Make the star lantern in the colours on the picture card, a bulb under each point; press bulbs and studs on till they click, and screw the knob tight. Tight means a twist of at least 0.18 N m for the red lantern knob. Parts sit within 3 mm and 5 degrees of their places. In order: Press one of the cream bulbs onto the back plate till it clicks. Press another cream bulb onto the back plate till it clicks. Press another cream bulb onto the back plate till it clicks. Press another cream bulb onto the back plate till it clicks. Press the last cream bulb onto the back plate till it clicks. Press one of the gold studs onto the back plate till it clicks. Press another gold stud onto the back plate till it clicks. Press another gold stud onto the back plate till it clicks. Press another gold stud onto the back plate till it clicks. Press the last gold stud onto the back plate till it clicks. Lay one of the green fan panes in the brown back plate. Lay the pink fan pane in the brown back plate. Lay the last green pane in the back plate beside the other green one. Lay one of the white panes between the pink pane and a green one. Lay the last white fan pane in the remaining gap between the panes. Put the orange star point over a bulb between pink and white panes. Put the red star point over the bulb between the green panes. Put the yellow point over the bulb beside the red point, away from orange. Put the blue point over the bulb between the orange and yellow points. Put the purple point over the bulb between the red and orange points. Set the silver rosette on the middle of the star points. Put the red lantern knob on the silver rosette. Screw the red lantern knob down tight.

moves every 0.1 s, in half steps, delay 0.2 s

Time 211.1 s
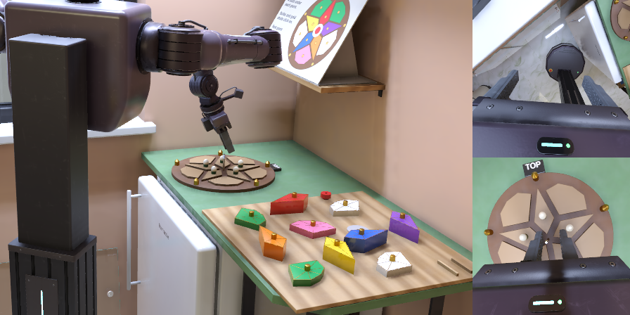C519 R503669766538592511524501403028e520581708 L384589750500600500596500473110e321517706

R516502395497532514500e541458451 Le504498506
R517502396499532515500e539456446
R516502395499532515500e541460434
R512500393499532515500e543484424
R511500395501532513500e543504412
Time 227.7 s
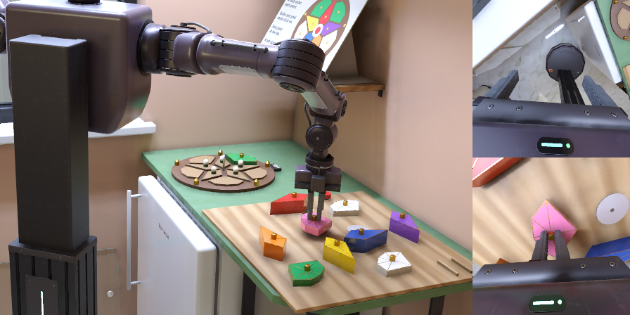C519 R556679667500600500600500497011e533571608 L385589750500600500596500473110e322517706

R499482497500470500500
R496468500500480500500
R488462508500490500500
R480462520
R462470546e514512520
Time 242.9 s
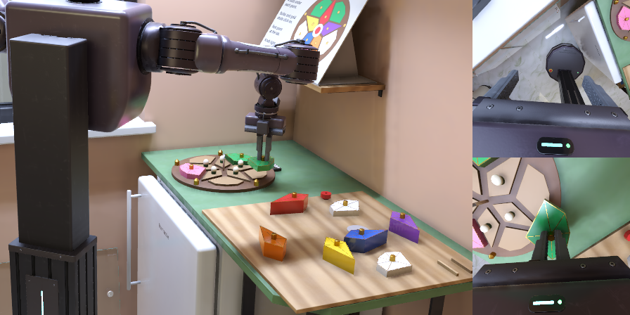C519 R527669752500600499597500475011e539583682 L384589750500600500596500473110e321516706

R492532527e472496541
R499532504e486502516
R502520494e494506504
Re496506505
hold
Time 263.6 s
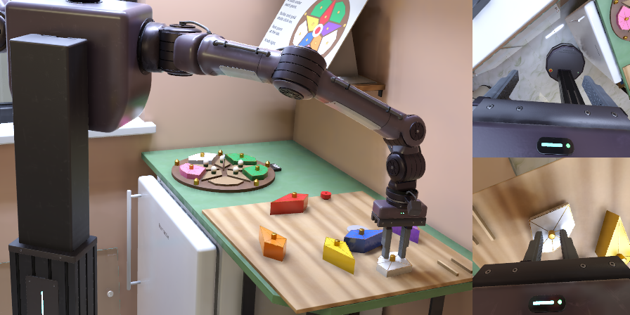C519 R597681622500600500402500482028e533575609 L385589750500600500596500473110e321516706

R496502499
hold
hold
hold
hold
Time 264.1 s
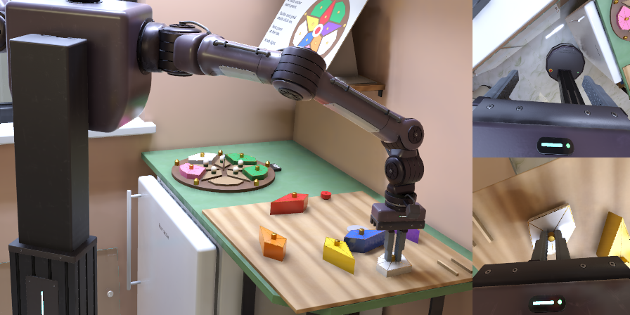C519 R596683622500600500402500482011e533575608 L385589750500600500596500473110e321516706

hold
R496486499500498500500
R497474497500494500500
R497478497500486500500
R496490499500474500500
R498496499500460500500
R500496500500448500500
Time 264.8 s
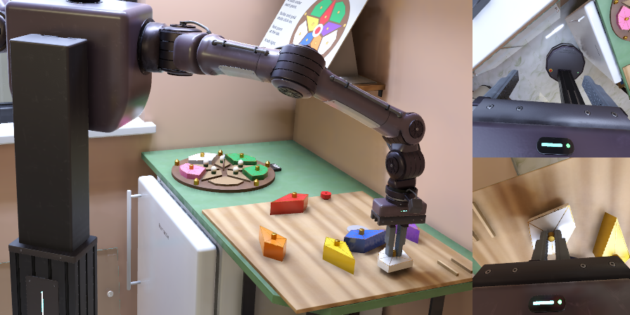C519 R596679622500600500403500476011e532573607 L385589750500600500596500473110e321516706

R500498500500438500500
R496498499500430500500e504494508
R496496499500428500500
R498496499500428500500
R498498499500426500500
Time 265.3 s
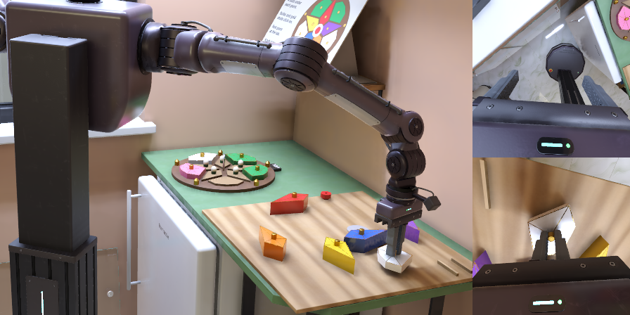C519 R596679622500600500428500430011e533570609 L385589750500600500596500473110e321516706

R498500499500426500500
R498498499502428501500
R496498499502428501500
R496496499501426498500
R496496499501428498500e502494505
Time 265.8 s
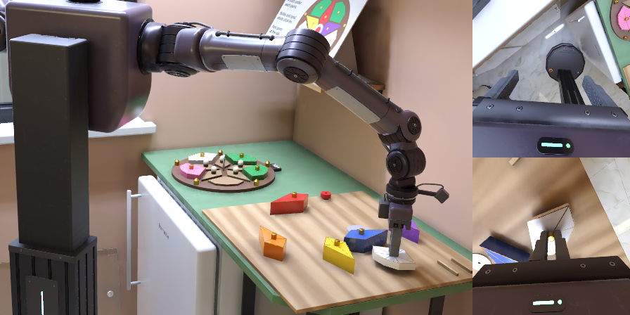C519 R597679622499600500491500400011e535566612 L385589750500600500596500473110e321516706

R496498499500436500500
R499496497500444500500
R498488499500456500500
R499478502500468500500
R497468503500482500500
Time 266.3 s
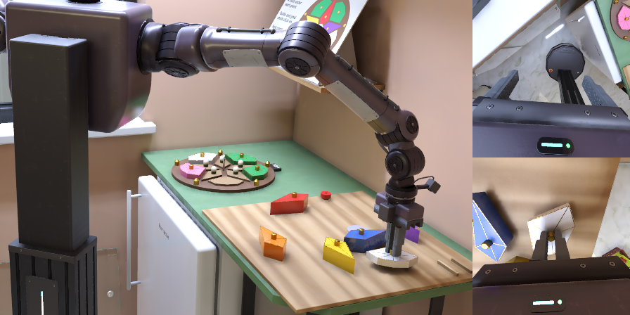C519 R596679622500600500553500415011e535563613 L385589750500600500596500473110e321516706

R491460507500494500500
R470462529500498500500
R448470553e479482475
R438482571
R435494578
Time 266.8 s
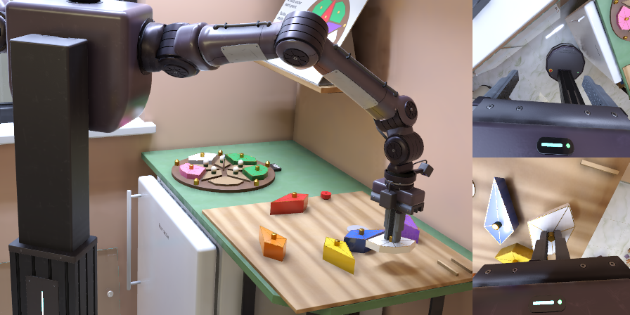C519 R594671626500600500566500425011e533557611 L385589750500600500596500473110e321516706

R437500579
R439500580
R436498581
R432496579e509518505
R430494579
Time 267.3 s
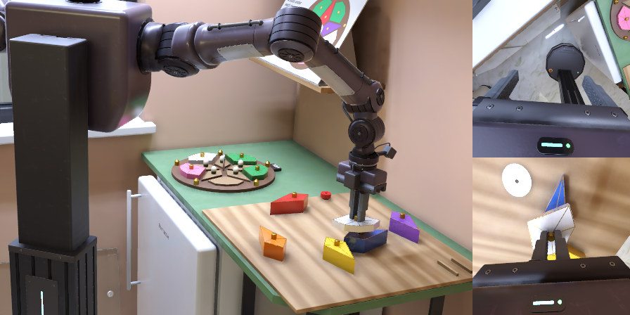C519 R577669647500600499566499425011e530556608 L385589750500600500596500473110e321516706

R432494579
R431496581
R433496584
R435496583
R435500583
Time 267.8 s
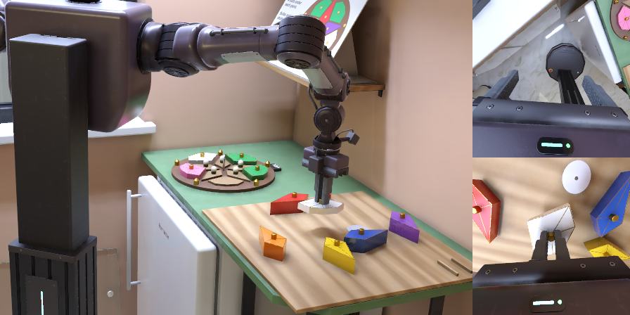C519 R558668670500600499566500425011e534560612 L384589750500600500596500473110e321516706

R437504583
R437506583
R438504586
R438502586
R435500583
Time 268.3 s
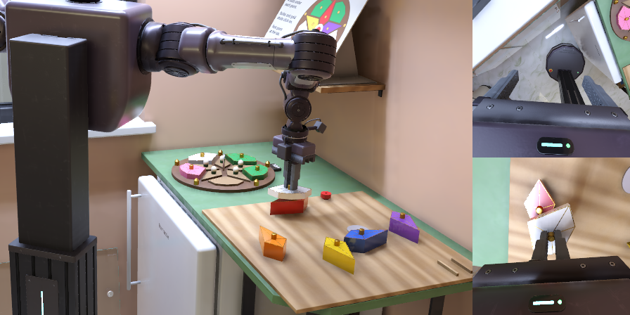C519 R541669694500600499566500425011e542570627 L385589750500600500596500473110e321516706

R434498580
R436496581
R437496583e497528601
R436494585e491510605
R437494583e484494605
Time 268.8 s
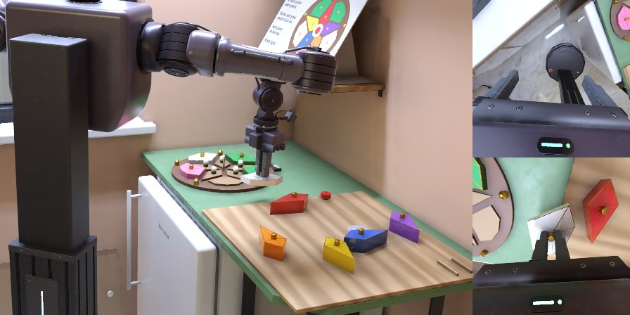C519 R523669717500600499566500425011e546583650 L385589750500600500596500473110e321516706

R437504577e477488602
R439514573e470484598
R449524556e471482579
R465530536e474486559
R484532515e484498530
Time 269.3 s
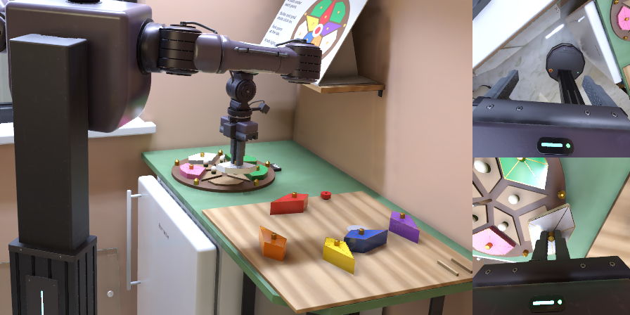C519 R506670740500600499566499425011e540582679 L384589750500600500596500473110e321516706

R496528500
R500516496
hold
hold
hold
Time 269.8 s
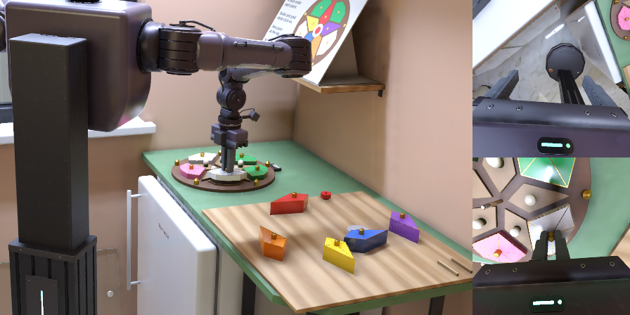C519 R502678745500600499566500425011e537582687 L384589750500600500596500473110e321516706

R497506497
R496512494
R495508496
hold
R499502497
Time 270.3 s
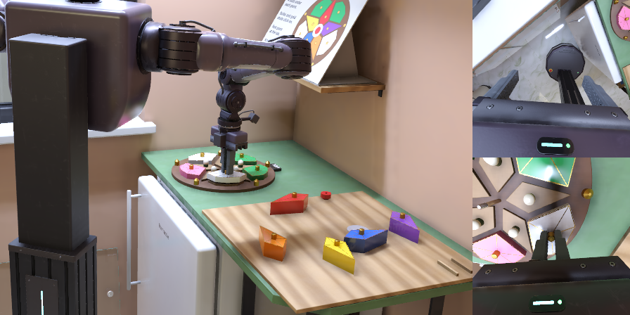C519 R501680745500600499566500425011e536582687 L384589750500600500596500473110e321516706

R500506496
R500506496
R499506497
R498506499
R498504499
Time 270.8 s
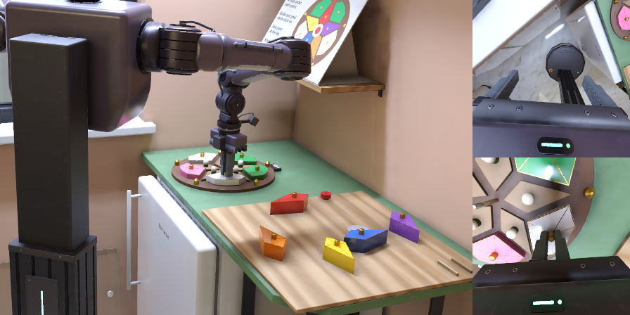C519 R501681745500600499566500425011e536583687 L384589750500600500596500473110e321516706

hold
hold
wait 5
R499500497500498500514
hold
hold
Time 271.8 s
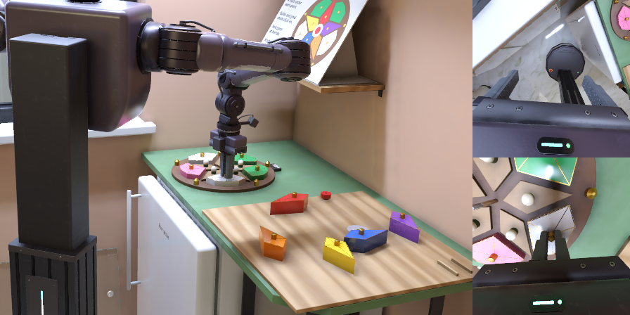C519 R501682745500600500566500425011e536584687 L384589750500600500596500473110e321516706

hold
hold
hold
R501488498
R501472498
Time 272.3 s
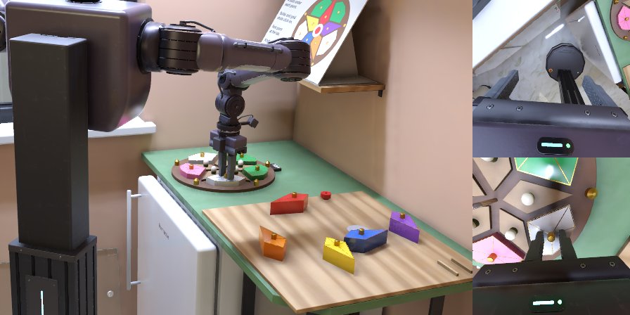C519 R501682745500600500567500426025e536584687 L384589750500600500596500473110e321516706

R504462484499502502500
R508460460499504502500
R515466437497506503500
R521478416496508505500
R525488403496510505503
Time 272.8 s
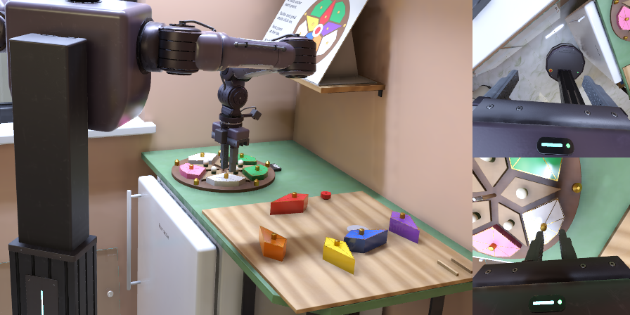C519 R502674739499600499565500424025e539581683 L384589750500600500596500473110e321516706

R527496397496510505500
R528498395496510505500
R527498393494510504500
R525498392494510504500
R524498394495510507500
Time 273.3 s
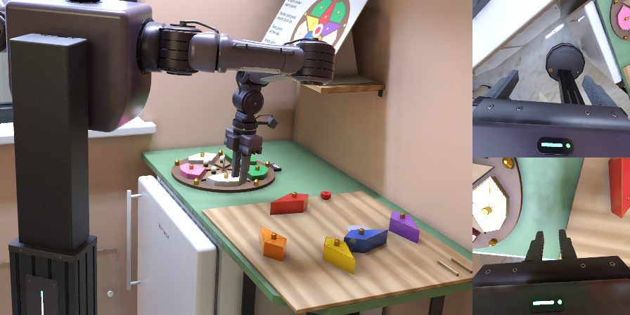C519 R510672712494600496558500418028e546578657 L385589750500600500596500473110e321516706

R524500396495510507500
R522502395496510505500e473484394
R522502395496510505500e462486394
R520500399498510506500e452484399
R522498399498508506500e445480407
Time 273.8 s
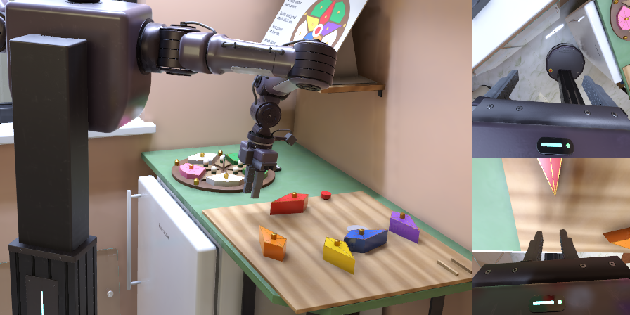C519 R517672682488599493549500413028e542574625 L385589750500600500596500473110e321516706

R524498394496508505500e440476416
R525498392496510505500e437476430
R525498398496510505500e439476439
R523498404496510505500e446474455
R517498408498510506500e458454474
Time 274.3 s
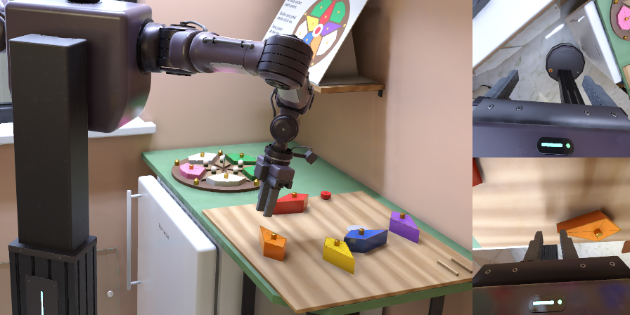C519 R525672654482598492541500409028e525568599 L385589750500600500596500473110e322516706

R513498424499508504500e471456487
R511498448499504502500e480476490
R504498472499502502500
R500498487
hold
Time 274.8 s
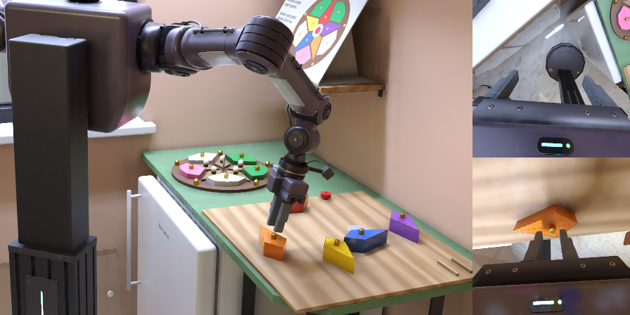C519 R529672634477597492535500406028e514559591 L385589750500600500596500473110e322516707

hold
hold
hold
R496498499
R496498500
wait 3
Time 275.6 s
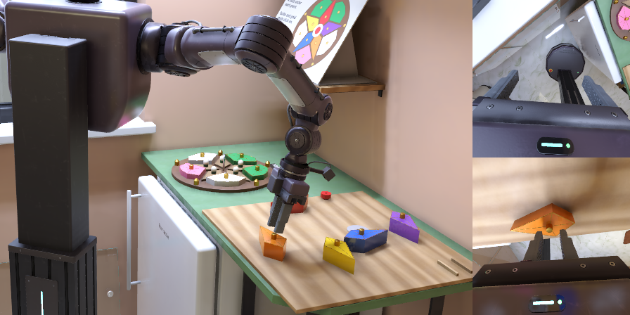C519 R529672633477597492535500406028e514558591 L385589750500600500596500473110e322516706

R496506500
R496514500
R497514501
R499512504
R499510502
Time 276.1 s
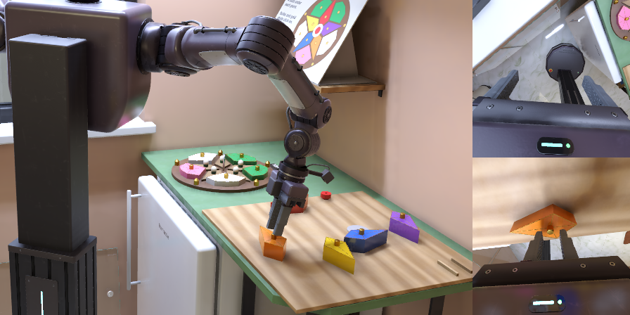C519 R529674634477597491535500406028e515559592 L385589750500600500596500473110e322516706

R500508500500500500472
R498506499
hold
R498500499
hold
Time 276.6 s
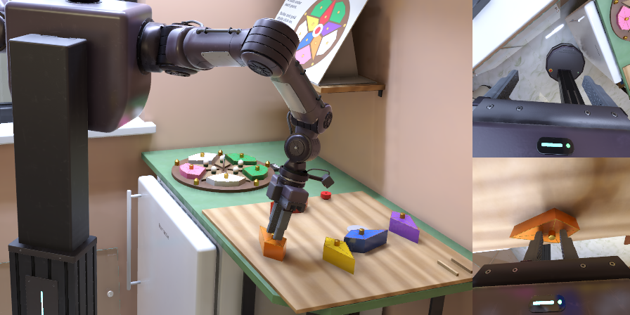C519 R529677634476597491535500406028e517560593 L385589750500600500596500473110e322516706

hold
hold
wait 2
R496478499
R496456499e479488488
R493442506e478480490
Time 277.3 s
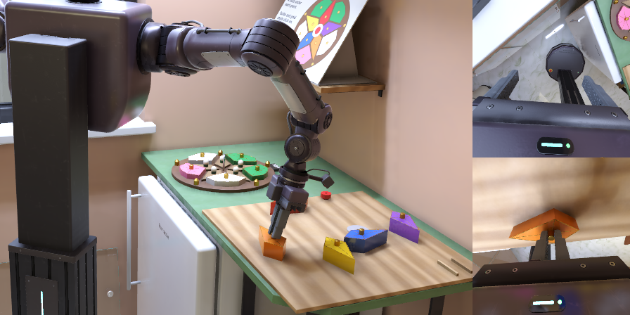C519 R529676634477597491535500406011e517560593 L385589750500600500596500473110e322516706

R488438521e490468503
R481450551e517468523
R476468583500500500500e543484539
R472484598e558514545
R471494602e565536550
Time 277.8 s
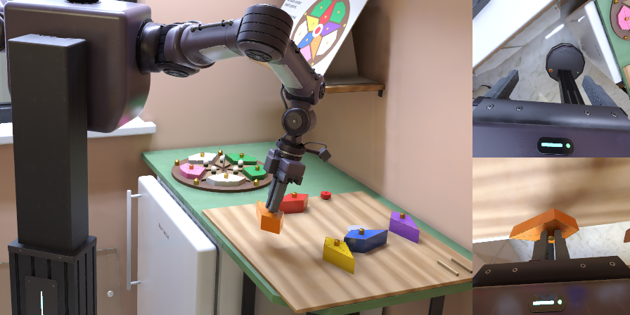C519 R526662643477597491535500406011e515553593 L384589750500600500596500473110e322516706

R467500601e566552557
R463500599e565558567
R462496601
R464494602
R465498600
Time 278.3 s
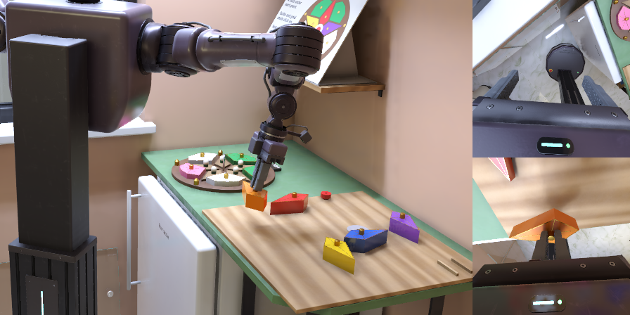C519 R518661671477597491535500406011e532563608 L385589750500600500596500473110e322516706

R465500596
R465500600
R468500603
R468498603
R467496601e503520614
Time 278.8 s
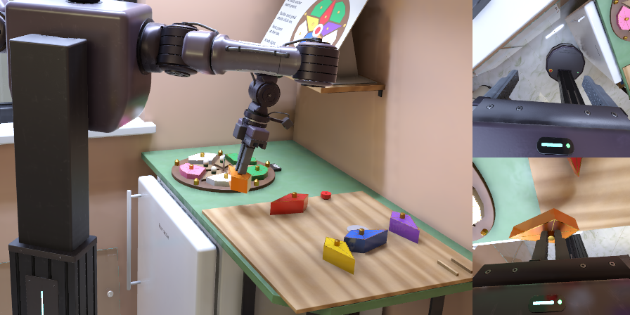C519 R509661700477597491535500406011e545575635 L385589750500600500596500473110e321516706

R469494600e495496611
R471492600e487484610
R469498600e479476609
R467504601e470470610
R466504598e459466604
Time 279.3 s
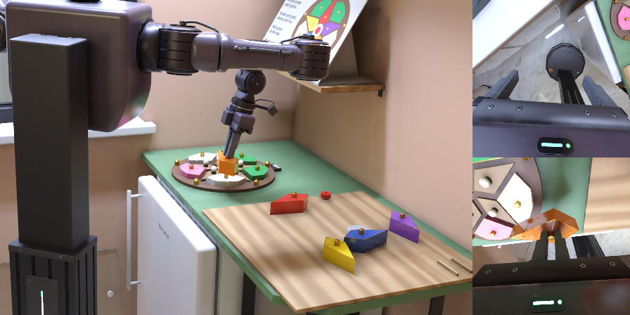C519 R500660729477597491535500406011e545578666 L385589750500600500596500473110e321516706

R467504594502496501500e453468598
R471502583502488501500e446474589
R476498566503482499500e444476575
R487496536503474499500e458484550
R497494509500466500500
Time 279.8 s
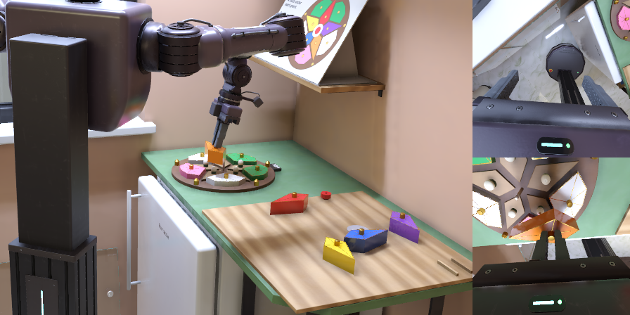C519 R492662755477597490541500409011e533570694 L384589750500600500596500473110e321516706

R501496496500464500500
R500496496502462501500
R500498496500462500500
R499500497500464500500
R498500499500464500500
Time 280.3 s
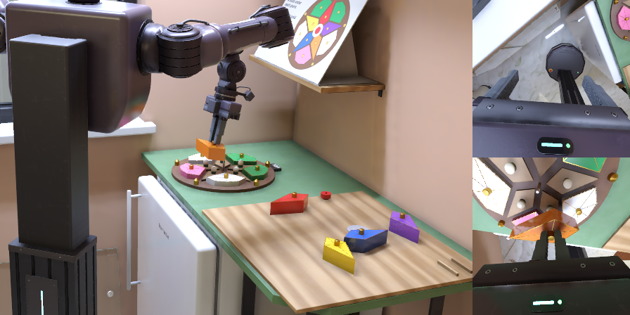C519 R491661758482597484568500427011e525566703 L384589750500600500596500473110e321517706

R501498498501462498500
R499496497501462498500
R500496496500464500500
R500498496500464500500
R501498498500462500500
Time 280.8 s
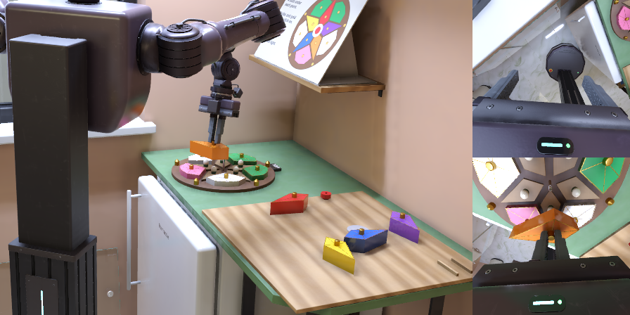C519 R491661758490597478590500456011e519563708 L384589750500600500596500473110e321517706

R501498498500462500500
R501498496500462500500
R501498496500464500500
R501500496500464500500
R499500497500462500500e475486514
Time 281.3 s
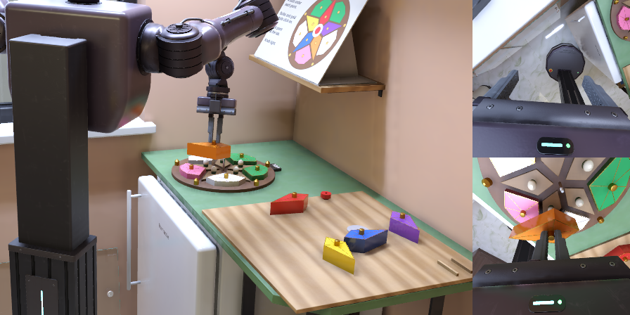C519 R491661758498597476600500491011e514561711 L384589750500600500596500473110e321517706

R499498497500462500500
R500498496500464500500
R501498496500464500500
R501496498502462501500
R499498497502462501500e492500505
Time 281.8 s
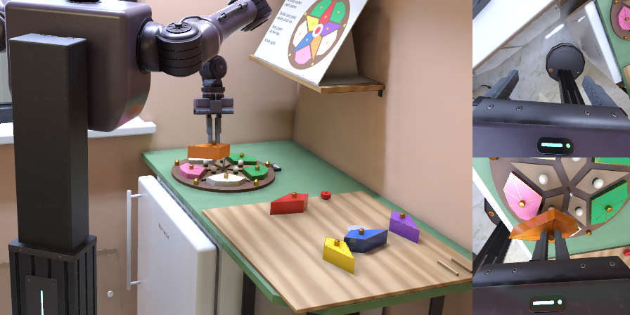C519 R491661758507597476596500527011e510557713 L384589750500600500596500473110e321516706

R499498497500464500500
R501498498500464500500
R501498498500462500500
R501498496500462500500
R502500494500464500500
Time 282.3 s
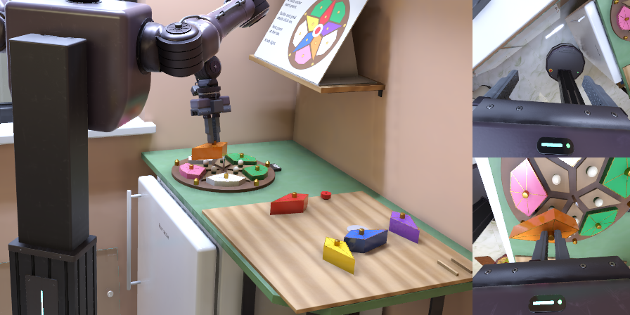C519 R491661758515597480580500560011e508555713 L384589750500600500596500473110e321516706

R501502496500466500500
R501510498500474500500
R501518498500484500500
R501526496500492500500e506532507
R501528496e506534507
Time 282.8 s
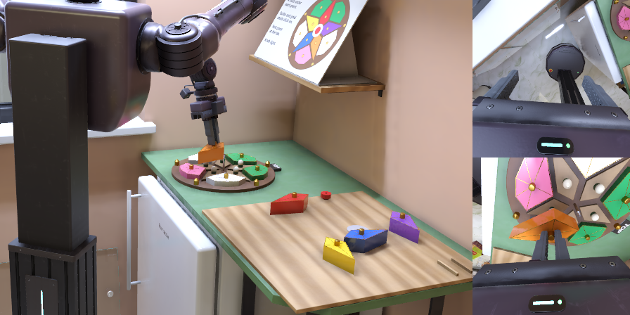C519 R491662758520597485558500581011e507553713 L384589750500600500596500473110e321516706

R501518496
hold
R499498497502500501500
hold
R501500498
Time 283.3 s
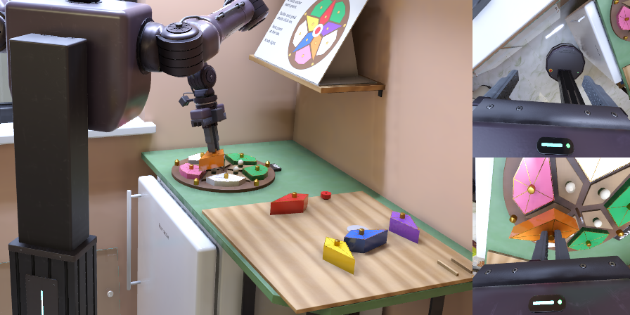C519 R491667758520597486557500582011e508557714 L384589750500600500596500473110e321516706

R504508501
R503516503
R501520503500498500500
R500522500e497526508
R499518497e500530506
